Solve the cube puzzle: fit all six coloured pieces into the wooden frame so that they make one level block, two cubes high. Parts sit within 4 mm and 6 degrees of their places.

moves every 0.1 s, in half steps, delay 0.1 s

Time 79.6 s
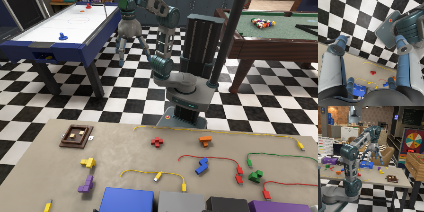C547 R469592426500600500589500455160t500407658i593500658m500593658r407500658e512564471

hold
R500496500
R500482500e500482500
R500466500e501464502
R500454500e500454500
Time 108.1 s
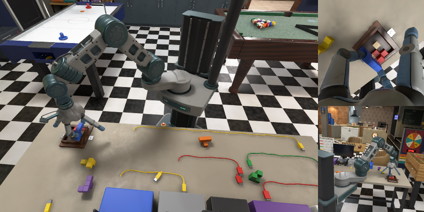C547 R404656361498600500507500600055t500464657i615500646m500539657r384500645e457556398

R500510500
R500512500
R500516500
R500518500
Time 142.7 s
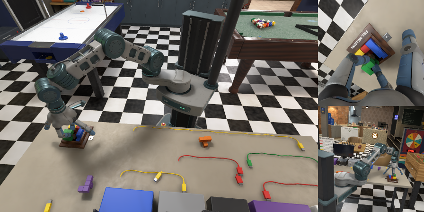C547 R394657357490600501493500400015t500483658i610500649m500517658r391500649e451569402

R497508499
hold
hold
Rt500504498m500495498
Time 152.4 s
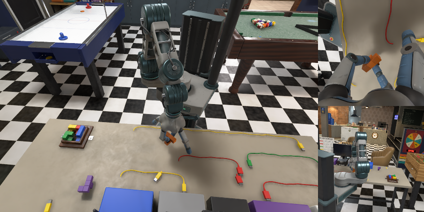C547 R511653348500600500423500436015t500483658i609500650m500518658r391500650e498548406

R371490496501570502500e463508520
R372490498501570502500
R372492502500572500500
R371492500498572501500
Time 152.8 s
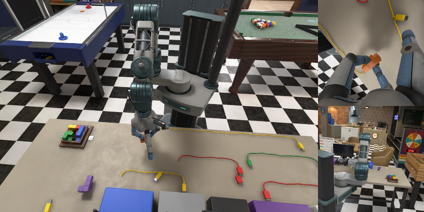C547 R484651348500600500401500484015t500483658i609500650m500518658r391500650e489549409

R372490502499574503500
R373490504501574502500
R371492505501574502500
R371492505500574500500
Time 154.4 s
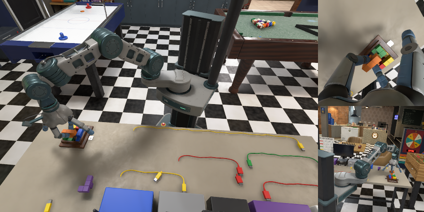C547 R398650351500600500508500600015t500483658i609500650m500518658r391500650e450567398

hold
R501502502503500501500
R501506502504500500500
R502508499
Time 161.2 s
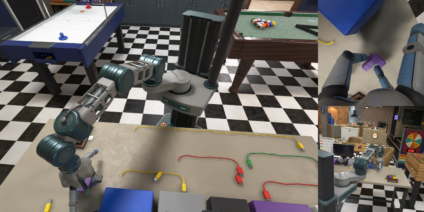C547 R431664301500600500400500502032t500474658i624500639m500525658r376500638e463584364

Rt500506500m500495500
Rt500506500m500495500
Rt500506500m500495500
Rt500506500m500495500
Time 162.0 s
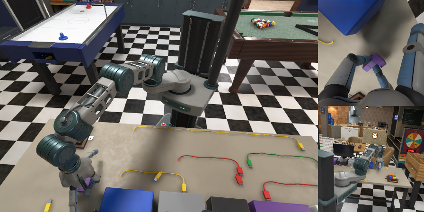C547 R431664301500600500400500502016t500484658i623500639m500519658r377500638e463584364

R491460516500488500500i493500505r505500504
R477458537500474500500i494500505r506500505e487484536
R460460562500456500500i493500505r507500505e479480554
R446466585502442499500i494500504e474470566
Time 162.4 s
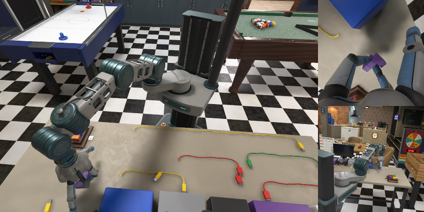C547 R429657304499600499400499492015t500484658i616500644m500519658r382500643e463581368

R441470597502432499500i496500503r505500504e472466571
R438472601502428499500i497500502r504500503e475470577
R437474604500428500500e473478578
R437474604500428500500r503500502
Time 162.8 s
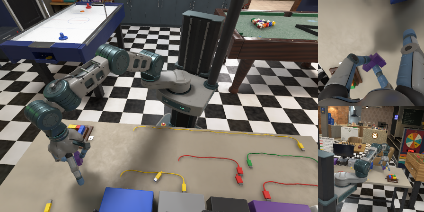C547 R416650324499600500415499447015t500484658i611500649m500519658r388500647e457574383

R437478604502428499500
R436484602502428499500
R438494596500432500500
R445504588500438500500
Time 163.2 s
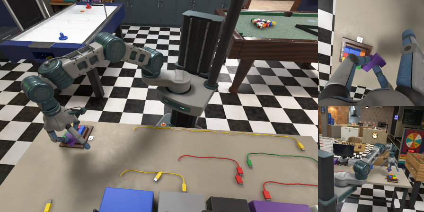C547 R403646346500600499455499411015t500484658i610500649m500519658r390500649e452571399

R459512567501452502500
R473520544503470501500
R487518523503484501500
R495510507500494500500
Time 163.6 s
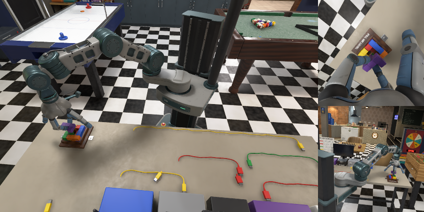C547 R393648361500600499490499401015t500484658i610500649m500519658r390500649e448571407

hold
hold
hold
R501500502497500499500e498504510
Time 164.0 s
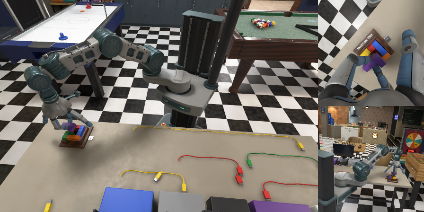C547 R393649362500600499492499400015t500484658i610500649m500519658r390500649e447571408

R501502502495500498500e493506513
R500502504495500498500
R503504501495500498500
R503506501496500497500
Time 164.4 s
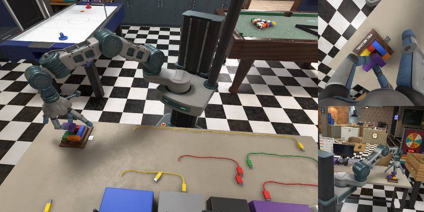C547 R393650362501600497493497400015t500485658i610500649m500519658r390500649e447572410

R501508502
R500510500
R500510500
R498516501
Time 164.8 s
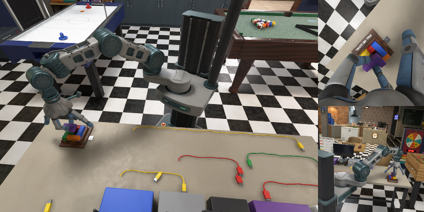C547 R393651362502600495493495400015t500485658i610500649m500519658r390500649e446572411

R498522501
R501520502
R500514500
R500510500
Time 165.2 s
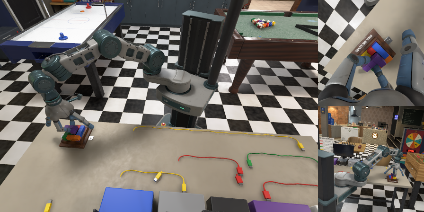C547 R393655363502600495492495400015t500485658i610500649m500519658r390500649e445574411

R499508498
R500506500
hold
hold
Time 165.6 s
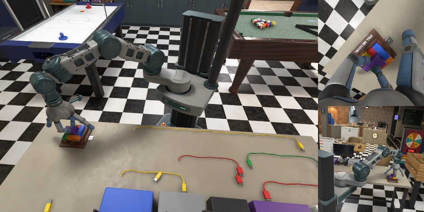C547 R393657363502600495492495400015t500485658i610500649m500519658r390500649e445574410

R502502499t500502499m500495498
Rt500499500m500499500
R500500500t500498500m500502500
Rt500496500m500504500
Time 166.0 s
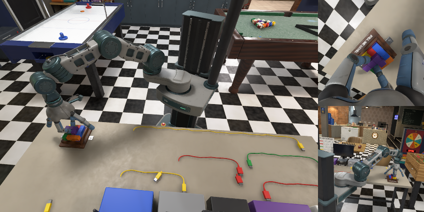C547 R393657362502600495492495400016t500484658i610500649m500519659r390500649e445574410

R500498500t500491500i504500497m500507499r496500497
R500494500t500490500i509500493r491500494
R502476499t500494500i511500492m500502499r489500492
R503454501t500499499i510500493m500499499r490500492
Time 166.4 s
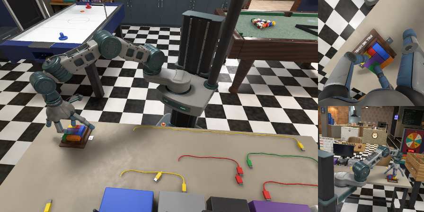C547 R393656363502600495492495400029t500477658i613500647m500525658r387500647e445574410

R513422507i507500494
R525398514r496500496e527456524
R543394522t500501500m500499500e537450535
R553406528
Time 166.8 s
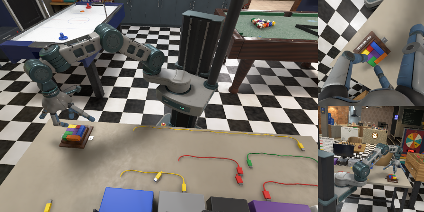C547 R396641364502600495492495400030t500476657i623500639m500525657r378500640e449567413

R548432527i501500499
R538458521
R521482509
R506494503
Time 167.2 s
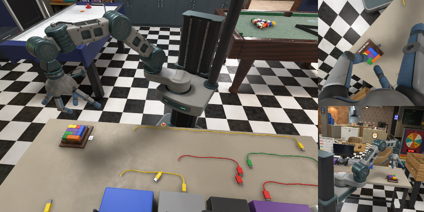C547 R405625369501600495492495400028t500476657i624500638m500524657r376500638e457558421

hold
hold
hold
hold
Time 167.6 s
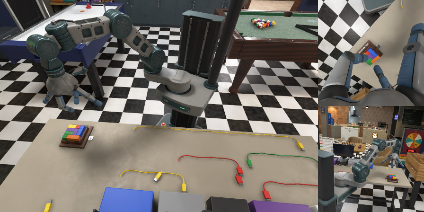C547 R406625369502600495493495400028t500476657i624500638m500524658r376500638e458557421

hold
hold
hold
hold
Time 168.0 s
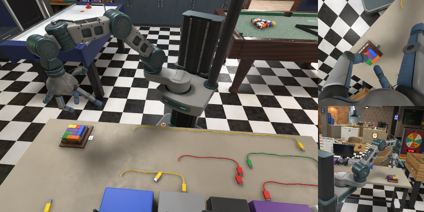C547 R406625369502600495492495400028t500476657i624500638m500524658r376500638e457557421

hold
hold
hold
hold
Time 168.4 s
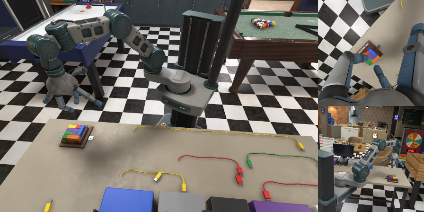C547 R406625369502600495492495400028t500476657i624500638m500524658r376500638e457557421

done
